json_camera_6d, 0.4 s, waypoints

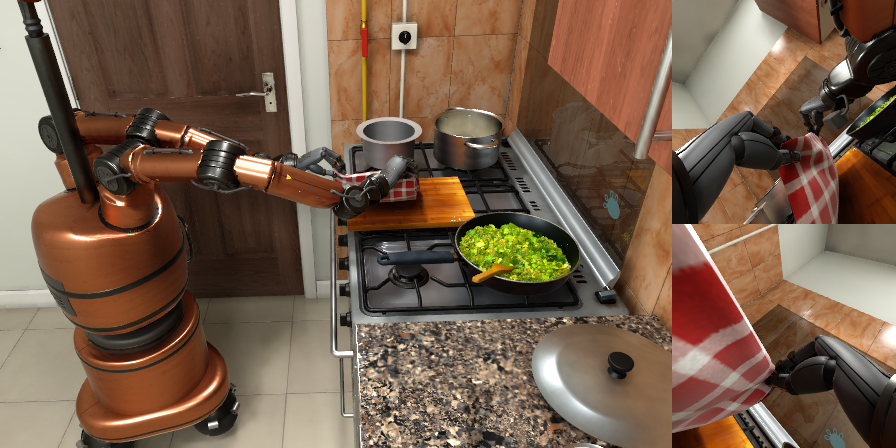R 187 -132 1384, 66 10 74, 36 -91 -20, 0, tips 14 30 106, 18 43 106, 5 43 107, -10 39 102. L 13 -134 1405, 87 43 23, -49 72 49, 0, tips 13 -32 106, 18 -44 106, 4 -43 105, -11 -40 102. Camera 1707, -3 -83 -55
{"right": {"position": [0.187, -0.132, 1.384], "rotation": [-0.656, -0.403, 0.638, 0.362, -0.910, -0.203], "gripper": 0.000, "thumb": [0.014, 0.030, 0.106], "index": [0.018, 0.043, 0.106], "middle": [0.005, 0.043, 0.107], "ring": [-0.010, 0.039, 0.102]}, "left": {"position": [0.013, -0.134, 1.405], "rotation": [-0.048, 0.544, -0.838, -0.491, 0.718, 0.494], "gripper": 0.000, "thumb": [0.013, -0.032, 0.106], "index": [0.018, -0.044, 0.106], "middle": [0.004, -0.043, 0.105], "ring": [-0.011, -0.040, 0.102]}}

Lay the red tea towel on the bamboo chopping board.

{"right": {"position": [0.180, -0.056, 1.373], "rotation": [-0.643, -0.411, 0.646, 0.404, -0.899, -0.170], "gripper": 0.000, "thumb": [0.018, 0.070, 0.084], "index": [0.015, 0.019, 0.093], "middle": [0.004, 0.031, 0.099], "ring": [-0.010, 0.039, 0.102]}, "left": {"position": [0.004, -0.061, 1.397], "rotation": [-0.115, 0.543, -0.832, -0.537, 0.670, 0.512], "gripper": 0.000, "thumb": [0.018, -0.071, 0.083], "index": [0.015, -0.020, 0.094], "middle": [0.004, -0.032, 0.100], "ring": [-0.010, -0.039, 0.102]}}
